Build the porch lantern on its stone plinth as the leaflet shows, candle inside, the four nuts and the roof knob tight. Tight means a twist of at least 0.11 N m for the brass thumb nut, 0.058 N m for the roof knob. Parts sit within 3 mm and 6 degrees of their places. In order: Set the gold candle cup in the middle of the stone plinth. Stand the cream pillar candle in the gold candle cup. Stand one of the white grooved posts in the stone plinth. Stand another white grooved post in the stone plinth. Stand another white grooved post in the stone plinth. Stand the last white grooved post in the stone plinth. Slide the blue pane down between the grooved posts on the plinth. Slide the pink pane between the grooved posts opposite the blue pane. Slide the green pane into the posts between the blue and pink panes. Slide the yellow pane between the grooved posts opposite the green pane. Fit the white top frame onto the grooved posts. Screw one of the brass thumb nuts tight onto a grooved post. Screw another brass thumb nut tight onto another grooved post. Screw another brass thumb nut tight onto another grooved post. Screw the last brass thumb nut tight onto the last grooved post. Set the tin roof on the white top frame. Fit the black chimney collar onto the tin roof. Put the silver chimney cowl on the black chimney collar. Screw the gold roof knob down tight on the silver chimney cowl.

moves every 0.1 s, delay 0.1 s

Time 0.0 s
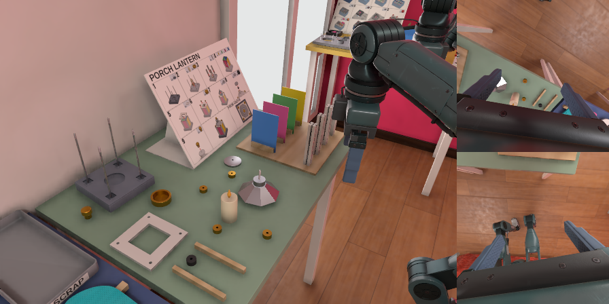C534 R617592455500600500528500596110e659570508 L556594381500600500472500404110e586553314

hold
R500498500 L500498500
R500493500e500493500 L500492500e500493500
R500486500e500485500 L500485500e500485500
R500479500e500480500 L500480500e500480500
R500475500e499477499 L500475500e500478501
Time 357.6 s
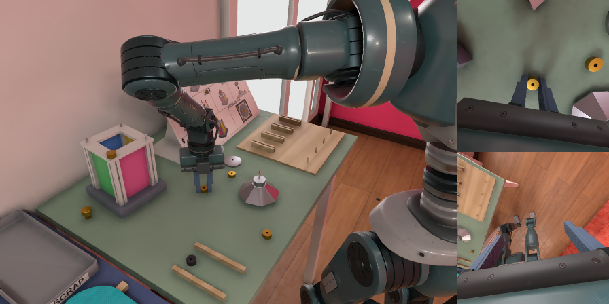C534 R646560476500600500599500515110e711538459 L484655434500600500599500514020e470549381

L499489500500497500500
L499486500500496500500
L498485500500494500500
L497484500500493500500
L497482501500492500500
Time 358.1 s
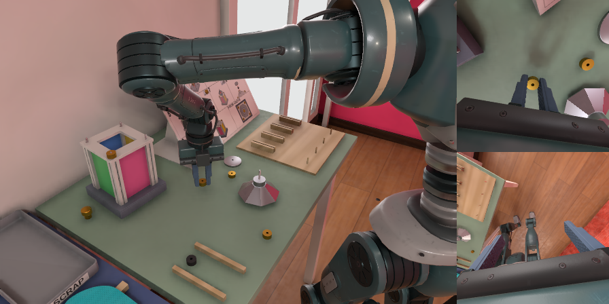C534 R646560476500600500599500515110e711538459 L483648434500600500598500522020e470546377

L497480500500490500500
L497479500500489500500
L496478501500487500500e502496487
L496477501500486500500e502497487
L497477501500485500500e501497489
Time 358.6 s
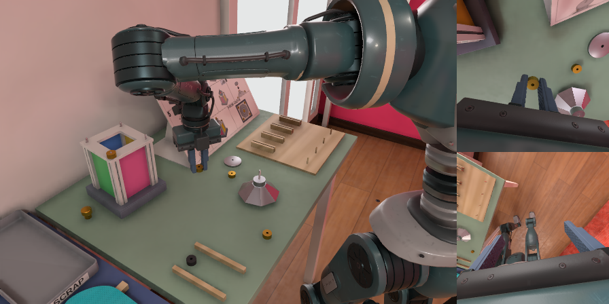C534 R646561476500600500599500515110e711539459 L481636434500600500590500543020e470543371

L496476501500484500500e502496490
L495475501499483499500e502497491
L495476502500482499500
L494477501500482500500
L494479501500482500500
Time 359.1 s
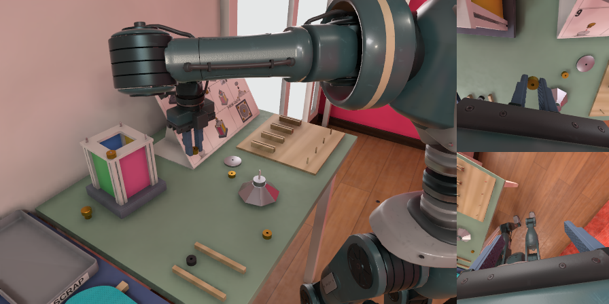C534 R645560476500600500599500515110e711539459 L478623435501600500572499570020e472541365

L493481501499482500500
L492482501499482500500
L493484501500482500500
L494487502500482500500
L493489502500483500500
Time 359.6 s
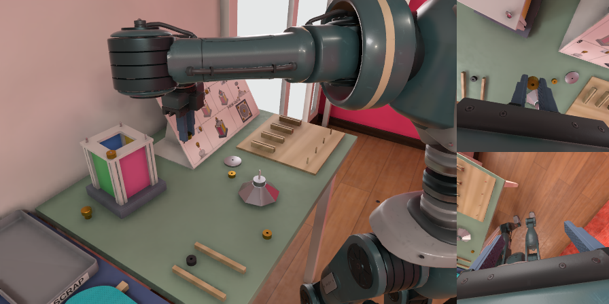C534 R646560476500600500599500515110e711539459 L475613435501600500543500590020e472540362

L492492502500484500500
L492494502500484500500
L491495503500484501500
L489495503500484501500
L488495503500484500500
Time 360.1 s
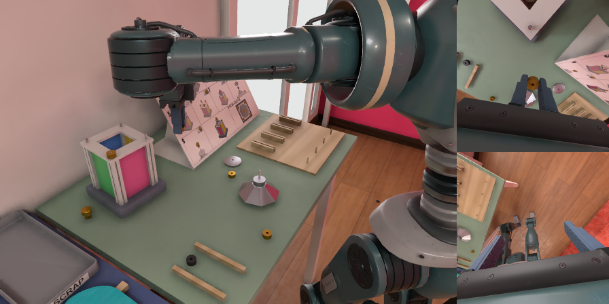C534 R646560476500600500599500515110e711539459 L470609437500600500513500599020e472540363

L488495503500484500500
L487495504500484500500
L486495504500484500500
L486496504500483500500
L485497505500483500500
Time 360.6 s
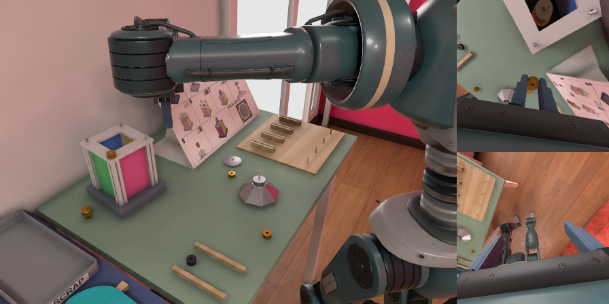C534 R646560476500600500599500515110e711539459 L462606439500600500481500598020e472540364

L485498505500484500500
L485497504500484500500
L485497503500484501500
L485497504500484501500
L485498505500484500500
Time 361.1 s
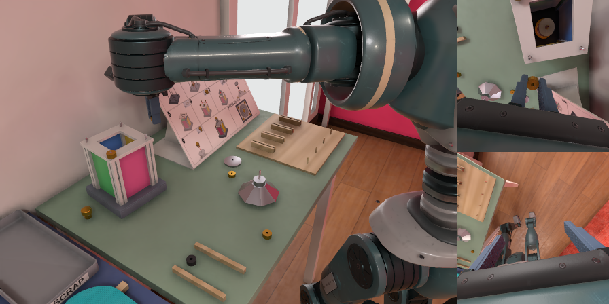C534 R646560476500600500599500515110e711539459 L454604441500600500451500587020e471541368

L485498505500484500500
L485498504500485500500
L486498504500486500500
L486499504500486500500
L487500504500486500500
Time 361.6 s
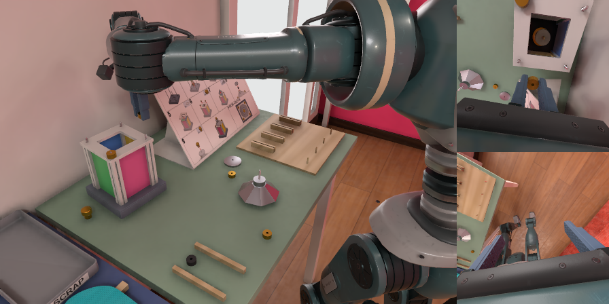C534 R646560476500600500599500515110e711539459 L446603444500600500428500569020e470542372

L488500504500487500500
L488500503500487501500
L489500504500488501500
L489501504500488500500
L490502504500488500500
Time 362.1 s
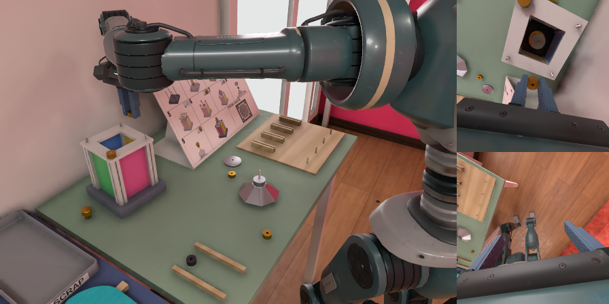C534 R646560476500600500599500515110e711539459 L439603446500600500413500549020e470544376

L491502504500489500500
L490502503500490500500e500499509
L490503503500489500500e500499509
L491504504500489501500e500501509
Re500500499 L492504504500490501500e500501508
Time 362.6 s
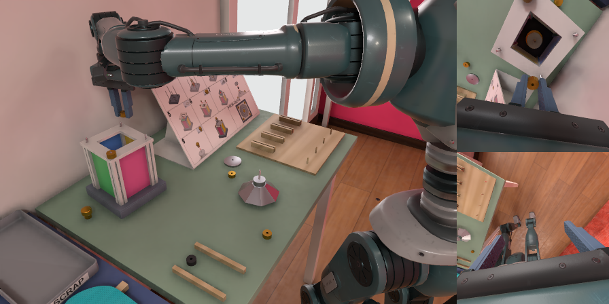C534 R645560476500600500599500515110e711538459 L433605447500600500404500529020e469544381

L493504504500491500500
L493504504500491500500
L495504503500493500500
L497503502500496500500
L498501500500498500500
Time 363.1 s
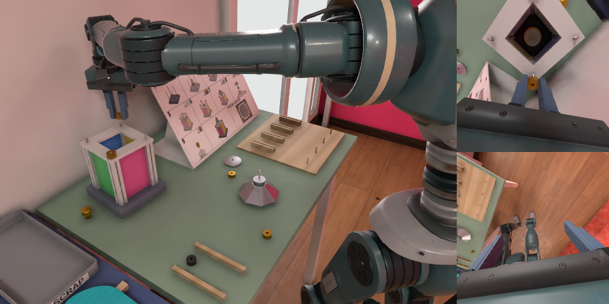C534 R645560476500600500599500515110e711538459 L430607449500600500401500514020e469545386

hold
L500500500
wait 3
L500501500
L500502500
L500503500
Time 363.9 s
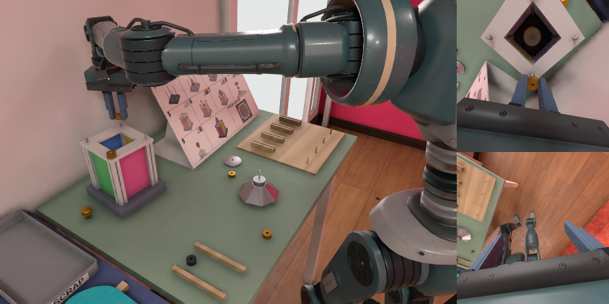C534 R646560476500600500599500515110e711538459 L430608450500600500401500513020e470545386

L500503500
L500503500
L500503500
L500503500
hold
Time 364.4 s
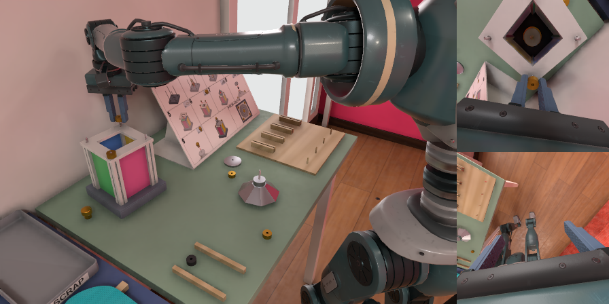C534 R646560476500600500599500515110e711538459 L430609450500600500401500513020e470546386

L500501500
hold
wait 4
L500501499
hold
L500501500
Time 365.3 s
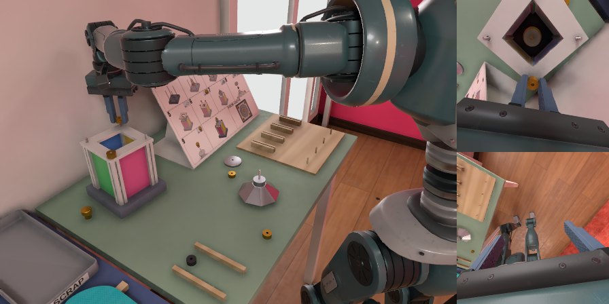C534 R646560476500600500599500515110e711538459 L430610449500600500401500513020e470546386

L500501500
L500502500
L500502500
L500502500
L500502500
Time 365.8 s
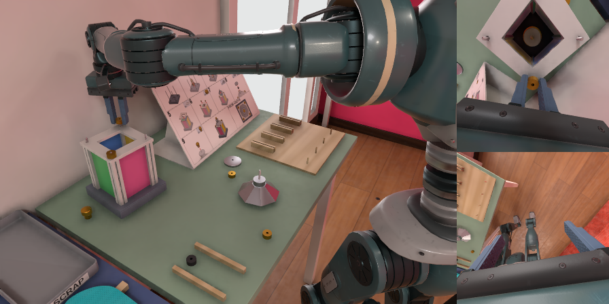C534 R646560476500600500599500515110e711538459 L430611449500600500401500513020e470546386

L500501499
L500501499
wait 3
L499501499
hold
L499502499
L499502499
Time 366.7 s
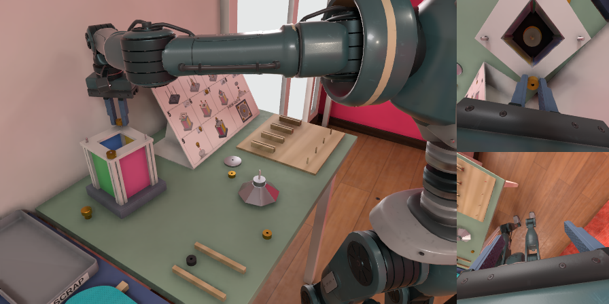C534 R646560476500600500599500515110e711538459 L430612449500600500401500513020e470546387

L499502499
L500503499
hold
L499502499
L499501499
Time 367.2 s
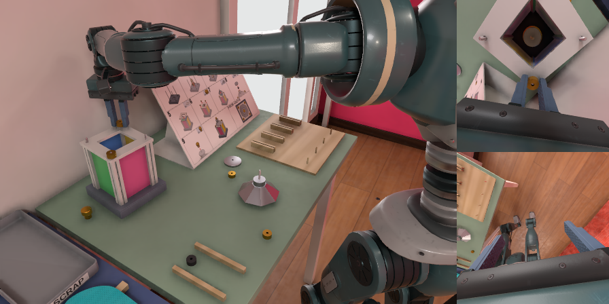C534 R645560476500600500599500515110e711538459 L430613450500600500401500513020e470546387

hold
hold
L499502499500508500500
L499502499500518500500
L499502500500529500500
L499501500500537500500
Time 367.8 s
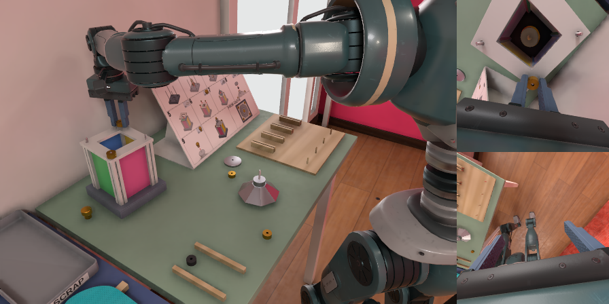C534 R646560476500600500599500515110e711538459 L430613450500600500403500526020e470546387

L499501500500541500500
L499502500500542500500
L499502500500541500500
L499502500500540500500
L499502500500541500500
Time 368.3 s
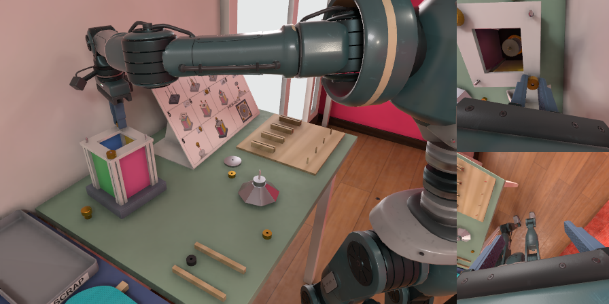C534 R646560476500600500599500515110e711538459 L430613450501600500447500585020e470547387

L499502500500541500500
L500501500500541500500
L500501500500541500500
L500501500500541500500
L500502500500540500500
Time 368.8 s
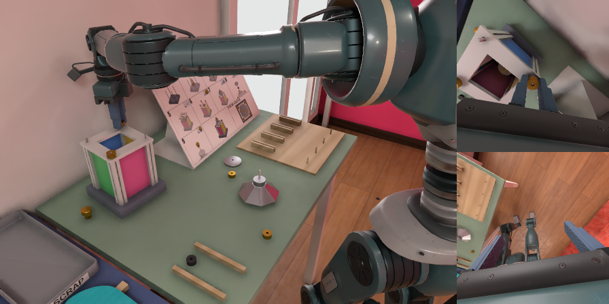C534 R646560476500600500599500515110e711538459 L430613450501600500522500597020e470547387

L500502500500541500500
L500502500500542500500
L501502500501541500500
L500502500501541500500
L500502500500541499500
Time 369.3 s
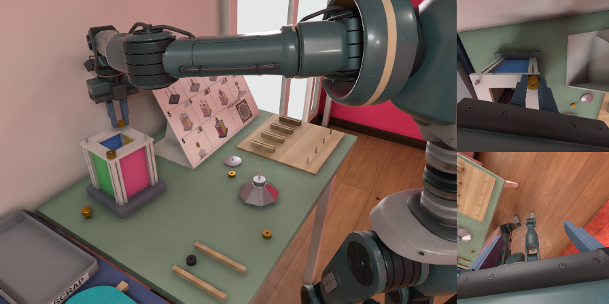C534 R646560476500600500599500515110e711538459 L430613450500600500584500554020e470547387

L500501500500540499500
L501501500500540500500
L501501499500540500500
L501501499500541500500
L501501499500541500500
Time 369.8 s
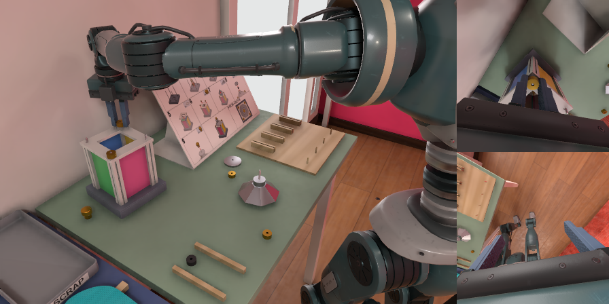C534 R645560476500600500599500515110e711538459 L430613450500600500598500479020e470547387

L501501499500540499500e499496501
L501501499500541499500
L501501499500541500500
L501501499500540500500
L501501499500540500500
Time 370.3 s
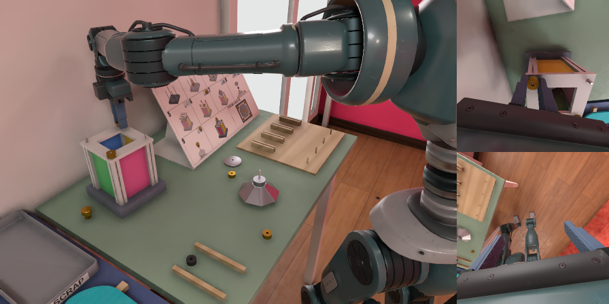C534 R646560476500600500599500515110e711538459 L430613450500600500553500415020e470546387

L500501499500541500500
L500501499500541500500
L500501499500540500500
L500501499500540500500
L500501499500539500500
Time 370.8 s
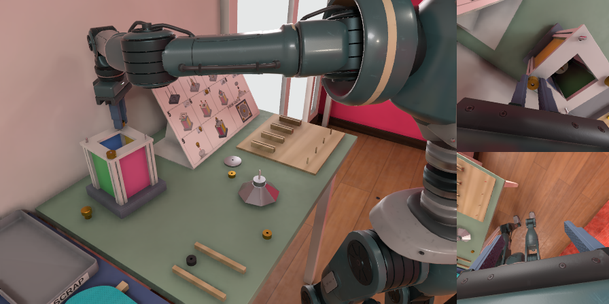C534 R646560476500600500599500515110e711538459 L430613449500600500479500402020e470546387

L500501499500532500500
L500501499500523500500
L500501499500513500500
hold
hold
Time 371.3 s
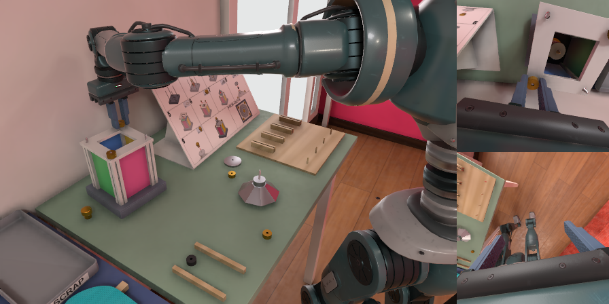C534 R646560476500600500599500515110e711538459 L430613449500600500433500426020e470547386

L500501500500499500514
L500501500500499500512
hold
L500499500500500500500
L500499500500498500500
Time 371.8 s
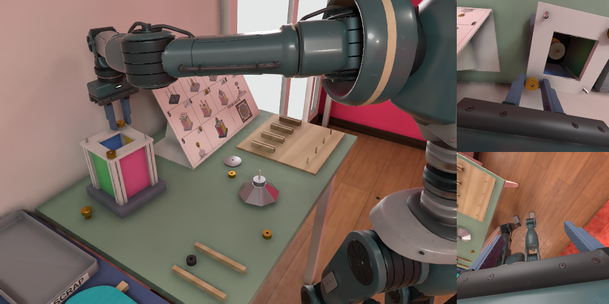C534 R645560476500600500599500515110e711538459 L430613449500600500433500426032e470547386

L500500500500489500500
L501500501500478500500
L501500501500464500500
L500500500500454500500
L499500500500450500500
